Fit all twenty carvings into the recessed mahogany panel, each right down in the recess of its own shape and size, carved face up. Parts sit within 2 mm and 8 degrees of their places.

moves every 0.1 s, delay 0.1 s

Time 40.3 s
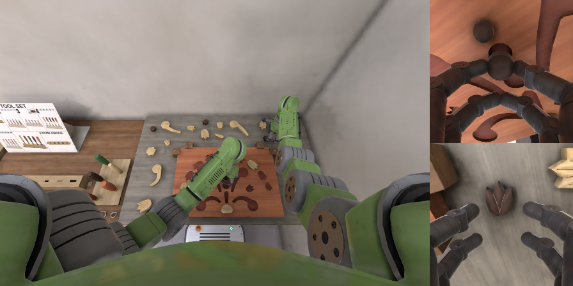C561 R582699377500600500525500597043t518471647i518530647m482530647r482470647e564623303 L512694311491599489584501446022t518518646i518480646m482494642r482505642e465635261 E500560

R498498499
hold
hold
R499502499 L500508500500501500500
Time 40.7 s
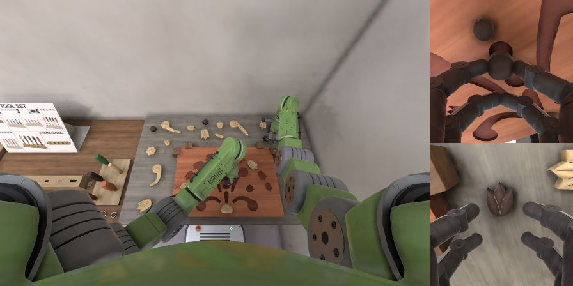C561 R581699377500600500525500597043t518471647i518530647m482530647r482470647e563623303 L512694311491599489584501446022t518518646i518480646m482494642r482505642e465635261 E500560

R499505498 L500514500499501501500
R498506498501499500500 L500512500
R498506498 L501505501
R498507499 L501501501
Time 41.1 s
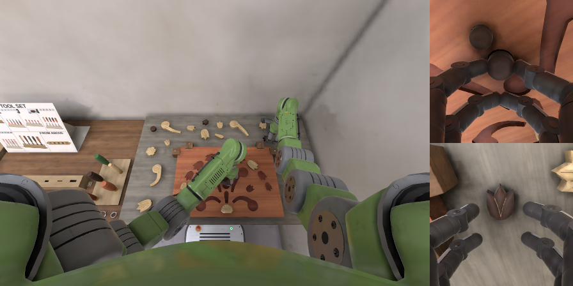C561 R581702376500600501524499597043t518471647i518530647m482530647r482470647e563623303 L512699311490599488584502446022t518518646i518480646m482494642r482505642e466635262 E500560

R499507499 L500500500501500499500
R499506499 L499501499504500497500
R498506498 L498502498507500495500
R498503499 L498503497508501494500
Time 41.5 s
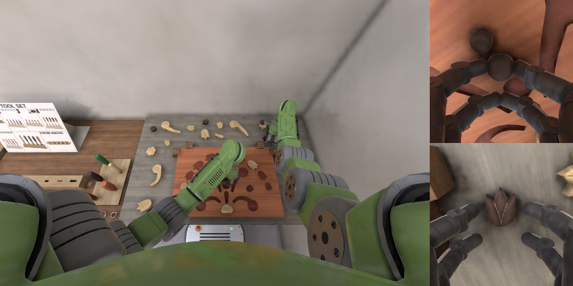C561 R581705376500600501524499597043t518471647i518530647m482530647r482470647e563623304 L512699311494600493584502446022t518518646i518480646m482494642r482505642e464637259 E500560

R499501499 L498503497508501495500
L498503497506500496500
R500500499 L498503497
L498502498501500499500
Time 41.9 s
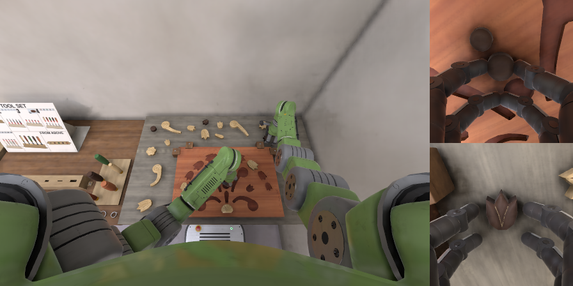C561 R581706377500600501524499597043t518471647i518530647m482530647r482470647e564622304 L512700311499600502584502446022t518518646i518480646m482494642r482505642e460638254 E500560

L499502498
hold
hold
R500498499t500507500i500494500m500494500r500506500 Lt500492497i500514496m500505498r500495498
Rt500512500i500488500m500488500r500512500 L499501498t500499500i500501500m500501500r500499500
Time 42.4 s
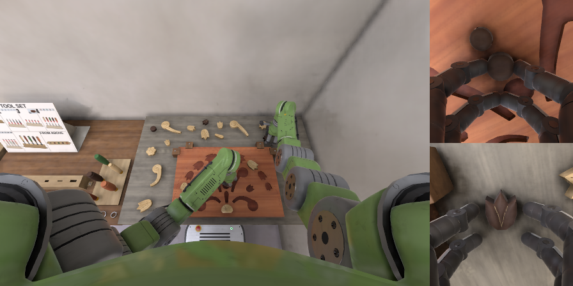C561 R581706376500600501524499597043t518471647i518530647m482530647r482470647e564622304 L512700311500600503584502445022t518518646i518480646m482494642r482505642e459639254 E500560

R500498500500499499500t500504499i500495499m500495499r500505499 Lt500501500i500499500m500499500r500501500
Rt500509497i500486496m500486496r500513496 Lt500501500i500498500m500498500r500502500
R499499499500500500500t500514494i500479491m500480492r500519492 L499500499t500502500i500498500m500498500r500502500
R499498498t500518493i500475490m500477491r500523491 L498499499t500503500i500498500m500497500r500503500
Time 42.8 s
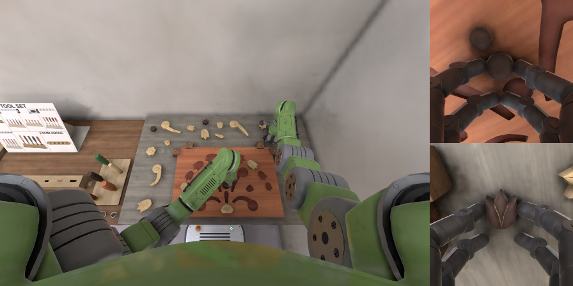C561 R581705377501600501523499597027t518478646i518522646m482517645r482482645e563622304 L512700311500600503584502445026t518519646i518477646m482492642r482507642e459639254 E500560

R500492498m500485494r500516494 L498496500t500510500i500492500m500486502r500515502
R499485498500499500500t500518494i500475491m500492497 L496493501500498500500t500513500i500487500m500480503r500522503
R498478496500496500500m500492497 L486490504500493500500t500510500i500491500m500481503r500520503
R495474491500490500500 L474488509499487500500i500496500m500487502r500513502
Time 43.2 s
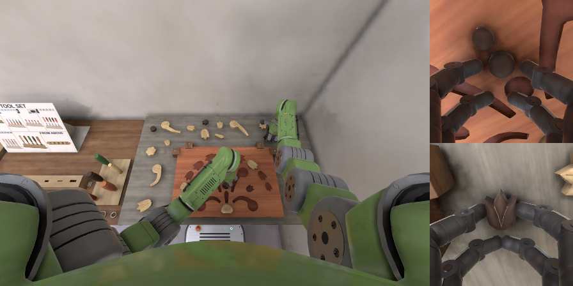C561 R581702376501600501522499598026t518480646i518521646m482506641r482494641e563624302 L511698311499600502585502447046t518530646i518469646m482478645r482523645e458638253 E500560

R492473484500479500500 L460490516499479500500m500493501r500507501
R489477477499469500500 L448494521500473500500m500496501
R485486472499461499500 L442497524500470500500
R483494470499456499500 L439500526500468501500
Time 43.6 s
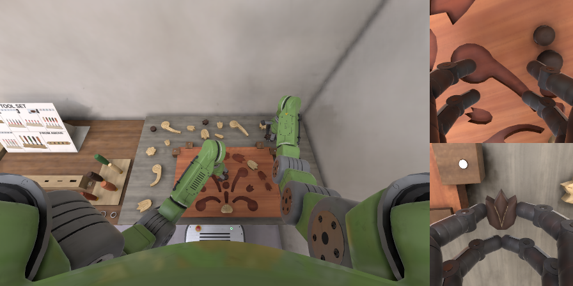C561 R578692369500600502488498599026t518480646i518521646m482506641r482494641e560631292 L493694319500600501597500477050t518533646i518467646m482468646r482532646e454638251 E500560

R482500469499454500500t500516494i500476491m500493497r500507497 L438501527500468501500
R483501470499454500500 L438501528500468501500
R483501469499455500500 L438500528500468501500
R482500468498454500500 L438498527500468502500
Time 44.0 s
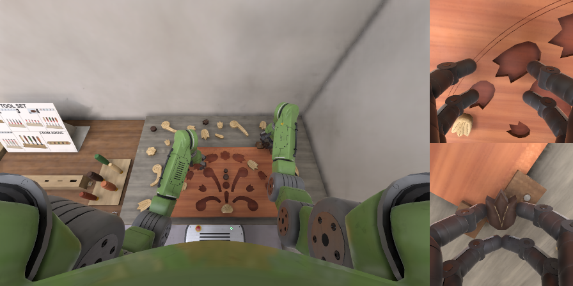C561 R571691357500600502430499572026t518480646i518521646m482506641r482494641e556636279 L468695330500600500597500523050t518533646i518467646m482467646r482532646e453638256 E500560

R482500468499454500500i500477491m500494497r500506497 L438497527500468502500
R483499469499454500500 L439498527500468501500
R482500469499454500500 L439499527501468501500
R482500470499453500500 L439501527501468501500
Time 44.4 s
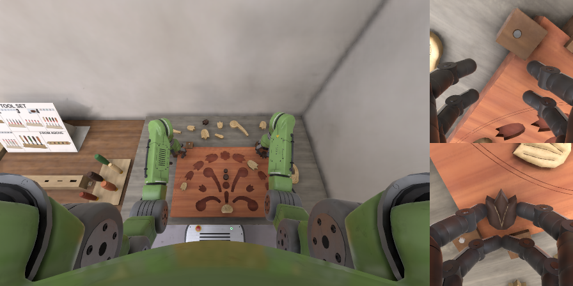C561 R564691345499600501401499513026t518480646i518521646m482506641r482494641e553639266 L442694342500600499577501564050t518533646i518467646m482467647r482532646e449637267 E500560

R483501469499453500500 L440505525500469502500
R484501469499453500500 L443510523500470502500
R484501468499453500500 L453512519501475501500
R483501467500452499500 L463512514501481501500
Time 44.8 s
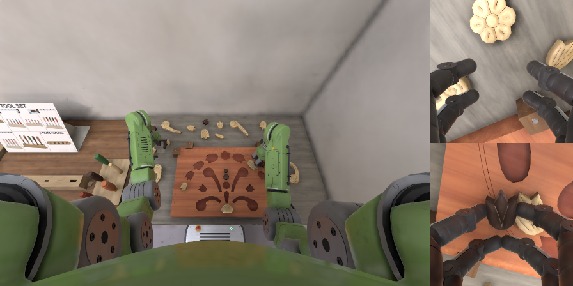C561 R557691332500600500415500447026t518480646i518521646m482506641r482494641e551639253 L418697352500600498542502591050t518533646i518467646m482467647r482532646e440633280 E500560

R483500465500451498500 L477509509501488501500
R483499464500451497500 L489505505501494501500
R483499464500451496500 L497501501
R483500465500450495500e507489463 Le500501500
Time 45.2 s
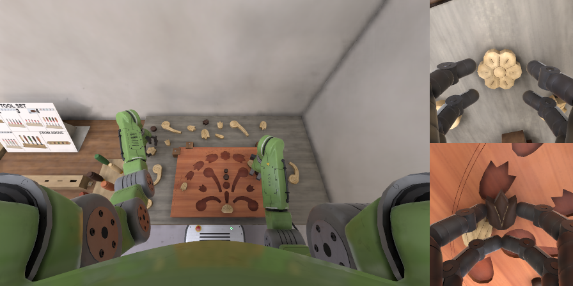C561 R550691318503600501470502405026t518480646i518521646m482506641r482494641e552637237 L409701355500600498528502596050t518533646i518467646m482467647r482532646e437632283 E500560

R483501467500451494500 L500499500
R484503469499454494500
R487505474499462495500
R490506479499471496500
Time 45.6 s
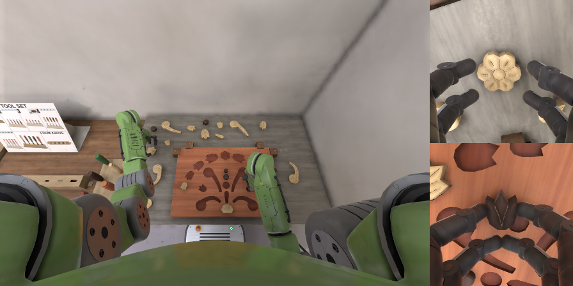C561 R543692304510599505538501407026t518480646i518521646m482506641r482494641e557633225 L409701356499600499528501596050t518533646i518467646m482467647r482532646e437633284 E500560

R494505487499482498500
R497503493499491499500 L501499499
R499501497
hold
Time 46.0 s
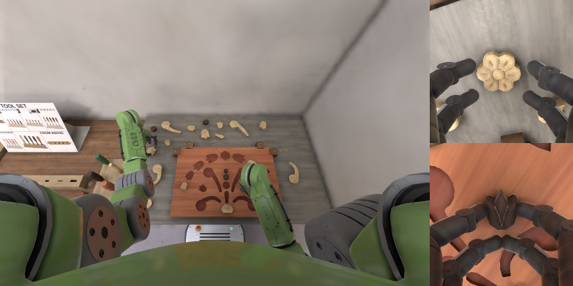C561 R540694300512599507559498419026t518480646i518521646m482506641r482494641e560632222 L409701356499600499528501596050t518533646i518467646m482467647r482532646e437633284 E500560

hold
hold
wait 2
R502500499 L502499499
hold
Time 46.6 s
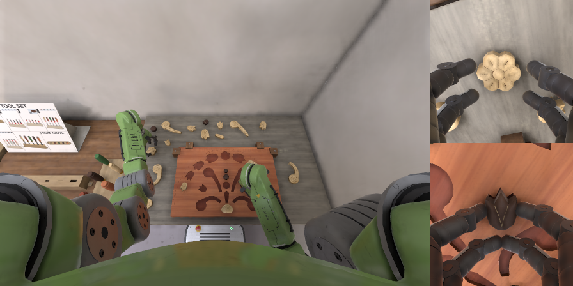C561 R540694300512599507558498419026t518480646i518521646m482506641r482494641e560632222 L409701356499600499528501596050t518533646i518467646m482467647r482532646e437633284 E500560

hold
hold
R500508500500499501500 L501502499
R500514500 L501505499
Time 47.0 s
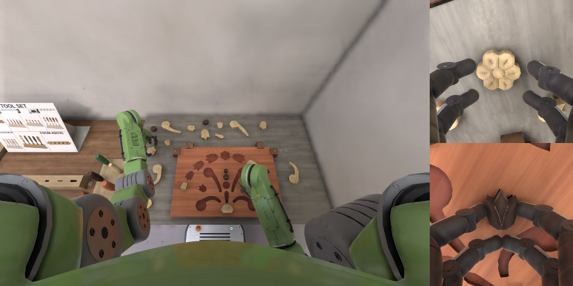C561 R540695300512599507559499419026t518480646i518521646m482506641r482494641e559633222 L410702356499600499528501596050t518533646i518467646m482467647r482532646e437633284 E500560

R499512499 L501506498
L500506498
R498501498 L500507497500499500500
R498500498500500501500 L500507497
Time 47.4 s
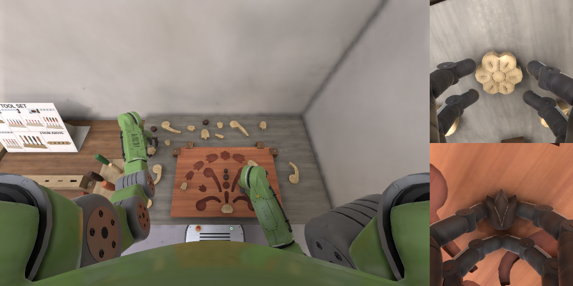C561 R540698299511599507559499419026t518480646i518521646m482506641r482494641e560633222 L410705355499600499528501596050t518533646i518467646m482467647r482532646e437633283 E500560

R500500499498500504500 L500506498
R502500500496500507500 L500505499
R502500500495500508500 L500503499
R502500500495500507500 L500502499
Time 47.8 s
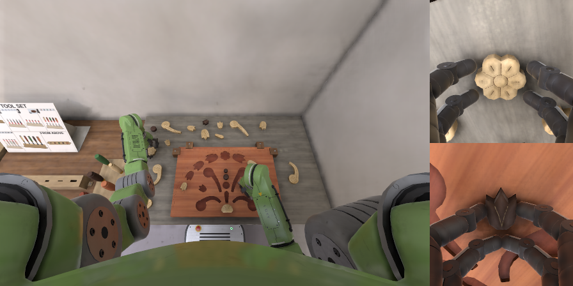C561 R540699300503600502559500419026t518480646i518521646m482506641r482494641e556634223 L410707355500600499527502596050t518533646i518467646m482467647r482532646e437633283 E500560

R502501501496500505500
R502501501498500503500
hold
hold
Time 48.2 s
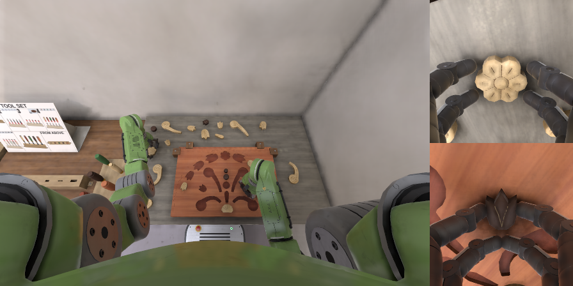C561 R540698300498600498559499419026t518480646i518521646m482506641r482494641e554634225 L410707355500600499527501596050t518533646i518467646m482467647r482532646e437633284 E500560

Rt500512496i500482494m500495498r500505498 Lt500498500i500502500m500503500r500498500
Rt500504499i500494499m500498500r500502500 L501499499500501501500t500492500i500508500m500508500r500492500
R501501499t500499500i500501500m500501500r500499500 Lt500488500i500512500m500512500r500489500
Rt500499500i500501500m500501500r500499500 Lt500498500i500501500m500502500r500499500
R501500499t500498500i500502500m500502500r500498500 L500499500t500496499i500507498m500508498r500493499
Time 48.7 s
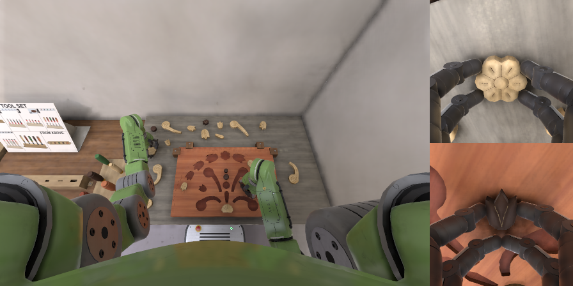C561 R540698300498600498559499419029t518478647i518523646m482507642r482493642e554634224 L410707355499600499528502596036t518525647i518473647m482474647r482526646e437634283 E500560

R501498499t500498500i500502500m500502500r500498500 L500498500t500490496i500516494m500517494r500484495
R500493499t500494500i500506500m500509501r500491501 L500492499t500483494i500525491m500525490r500475491
R500488499501500499500t500489500i500511500m500519503r500481503 L500484498i500523492m500523491
R501485499501500498500m500522504r500479504 L501476499i500522493
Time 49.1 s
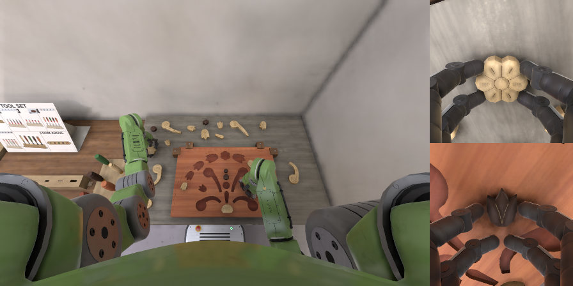C561 R540696300499600499559500419040t518472647i518528646m482515643r482484643e555633224 L409704355499600499528502596032t518524646i518476645m482477645r482525646e437633283 E500560

R501485498i500506500m500517503r500483503 L501473498500499500500m500522492
R501491498m500510502r500490502 L501474499
Rm500505501r500495501 L500479499
L500487500
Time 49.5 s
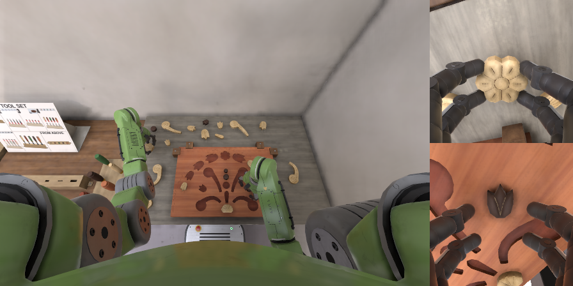C561 R541692300500600499559499419052t518466647i518534646m482532647r482468646e555632224 L409694355498600499527501596032t518524646i518476645m482477645r482525646e438632282 E500560

hold
Rm500501500r500499500
hold
B501500500
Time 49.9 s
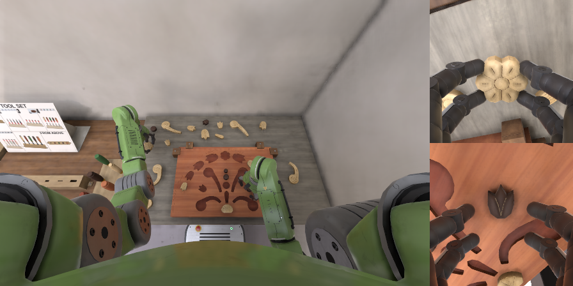C561 R541692300500600499559499419052t518466647i518534646m482533647r482467647e555632224 L409693355499600499527502596032t518524646i518476645m482477645r482525646e438632282 E500560

B507500500
B519500500
B532501500
R500501505 B542501500
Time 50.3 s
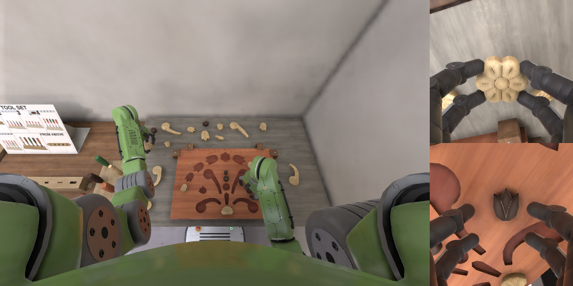C561 R540692302500600500559500419052t518466647i518534646m482534647r482466647e555633227 L409692356499600500527501596032t518524646i518476645m482477645r482525646e437632286 E500560

B547501500
B547501501
B542501501
B532500500
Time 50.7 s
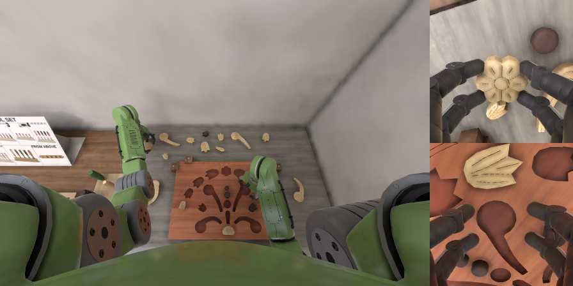C562 R540692299500600498559499419052t518466647i518534646m482534647r482466647e555632221 L409694354499600498527502596032t518524646i518476645m482477645r482525646e438632280 E500560

B520500500
hold
hold
hold
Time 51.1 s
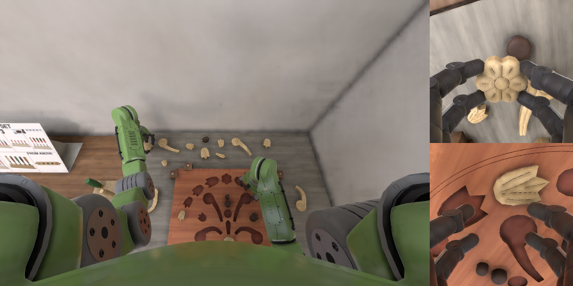C561 R540692299500600499559499419052t518466647i518534646m482534647r482466647e555632222 L409693353499600499527502596032t518524646i518476645m482477645r482525646e438632281 E500560

hold
hold
L501502503500500500500
hold
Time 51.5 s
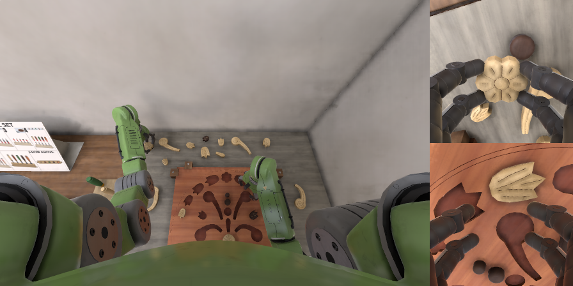C561 R540692300500600499559499419052t518466647i518534646m482534647r482466647e555632224 L409693355499600499527501596032t518524646i518476645m482477645r482525646e438632283 E500560

hold
L500497497
hold
L501499499
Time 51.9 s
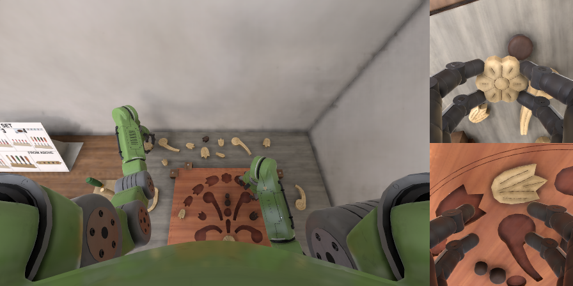C561 R540692300500600499559499419052t518466647i518534646m482534647r482466647e555632224 L409693355499600499527501596032t518524646i518476645m482477645r482525646e438632282 E500560

R502500503500502500500 L504500499
R504500506500506500500 L508500497
R509500515500515500500 L520500492500499500500
R514500525500526500500 L535500486500497500500
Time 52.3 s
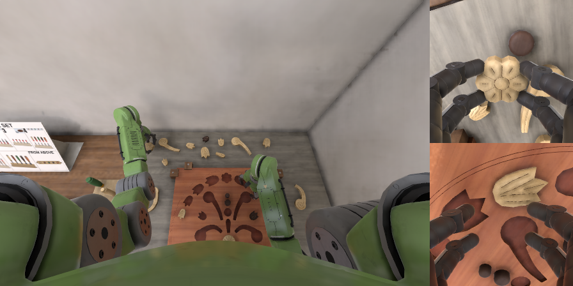C561 R542692303500600499550499414052t518466647i518534646m482534647r482466647e554633226 L414693353499600499527501596032t518524646i518476645m482477645r482525646e440633280 E500560

R520499535500537500500 L548500481500496500500
R523499540500544500500 L557499478500496500500
R525499544500547500500 L560500477500496499500
R525500546500548499500 L560502478500496499500
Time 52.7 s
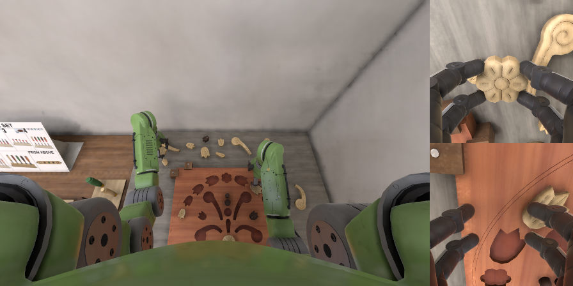C561 R551692320499600498492498400052t518466647i518534646m482534647r482466647e550637243 L435693345498600500521501598032t518524646i518476645m482477645r482525646e448638269 E500560

R525500546500547499500 L559502478499495499500
R525500546501547499500 L560500476499495499500
R525498545501546499500 L560499475499495499500
R524497544501546500500 L561499476499496499500
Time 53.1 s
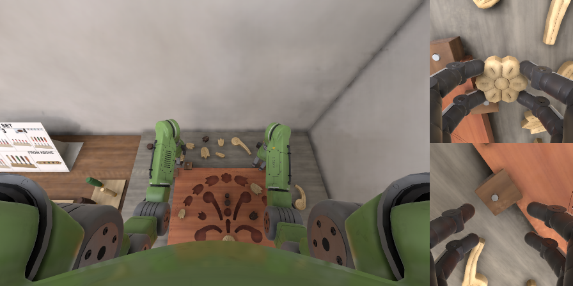C561 R561692340499600499431498428052t518466647i518534646m482534647r482466647e552637263 L460694336498600499514501599032t518524646i518476645m482477645r482525646e453640259 E500560

R522499543501545500500 L561500476498496499500
R521502542501545499500 L560500475496496499500
R519506541500543499500 L560499474495495499500
R519511538500541500500 L560498475495495499500
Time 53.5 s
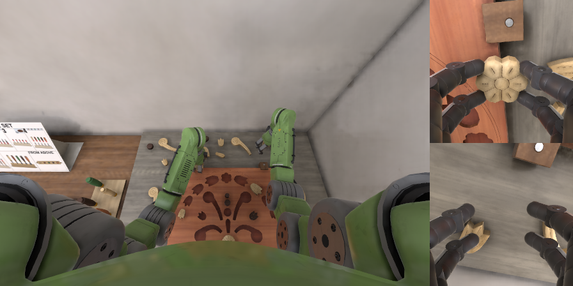C561 R571693358499600499401498485052t518466647i518534646m482534647r482466647e557634283 L486694326498600495508505600032t518524646i518476645m482477645r482525646e457640258 E500560

R516513532501534500500 L559498477495496499500
R512514525502526499500 L556500478495496499500
R507511516502517499500 L548502481496496499500
R503506507501509500500 L537504484496497499500
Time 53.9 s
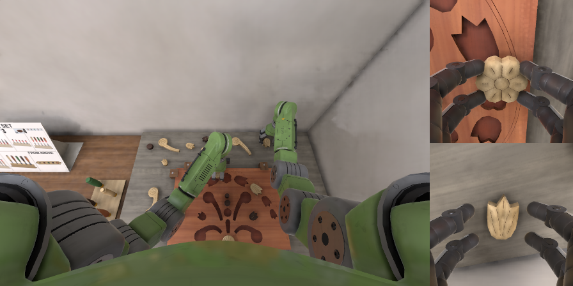C561 R576699369499600500403499525052t518466647i518534646m482534647r482466647e560629294 L509694317498599489502511599032t518524646i518476645m482477645r482525646e463639261 E500560

R500502501501503500500 L523504489
L511502494499499499500
R498499499 L503500498
L501499499
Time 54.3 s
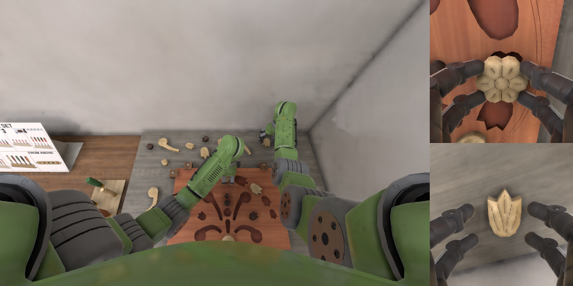C561 R577700370498600500404498527052t518466647i518534646m482534647r482466647e560628295 L515695314499599486500514599032t518524646i518476645m482477645r482525646e466639263 E500560

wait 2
Li500521493m500521493r500476491
hold
L498500499
R498498498
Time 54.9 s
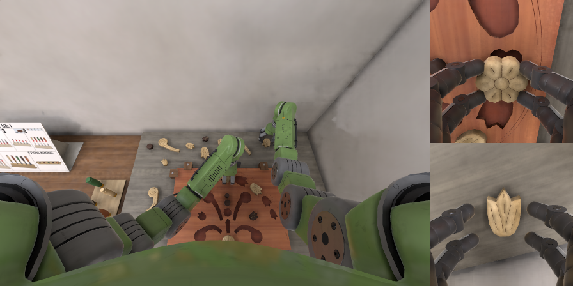C561 R577700370498600501404498527052t518466647i518534646m482534647r482466647e560628295 L516695314499599486500514599032t518524646i518476645m482476646r482525646e466639263 E500560

hold
R498499499
hold
L499499500
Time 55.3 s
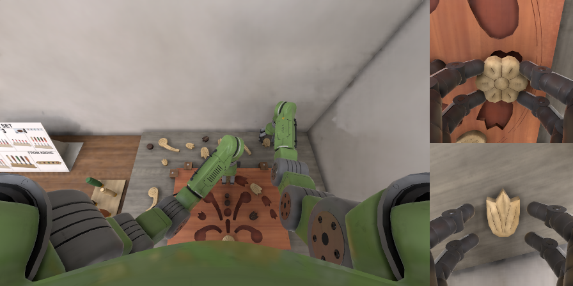C561 R576700370499600501404498527052t518466647i518534646m482534647r482466647e560629295 L515695314499599486500514599032t518524646i518476645m482476646r482525646e466639263 E500560

R499500499 L499502500
R499502499 L499508500
R498505498 L498512500
R498506498 L498508501
